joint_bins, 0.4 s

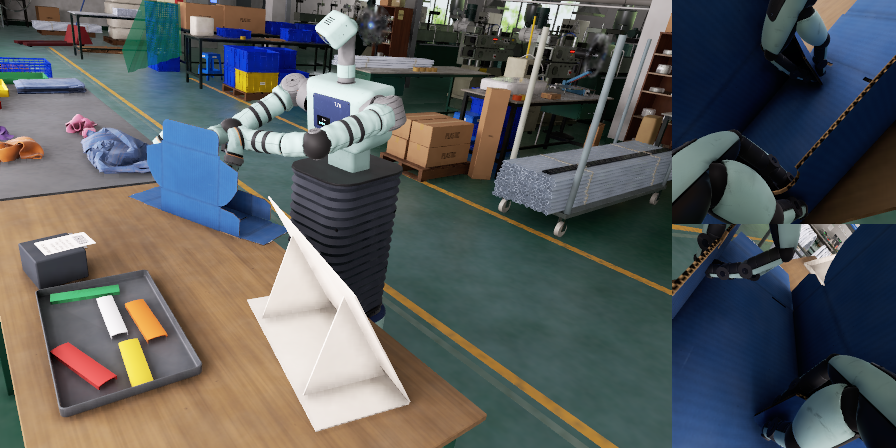R joints 61 22 -16 46 94 -92 -41, 627 -152 819, 3 0 -100, 23 97 1, 0, tips 13 32 103, 18 41 104, 5 42 104. L joints 84 14 -76 75 86 -102 126, 502 -72 842, -25 -6 -97, -94 -24 25, 0, tips 13 -30 104, 18 -40 104, 3 -40 104. Torso joints 230. Base. Camera 1388 1231 1462, -68 -61 -40, -70 71 10

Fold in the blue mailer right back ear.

129 128 128 126 128 128 127 0 128 128 128 128 128 128 128 128 128 127 127 128 121 120 135 118 8 126 145 134 129 117 132 127 121 130 128 128 128 128
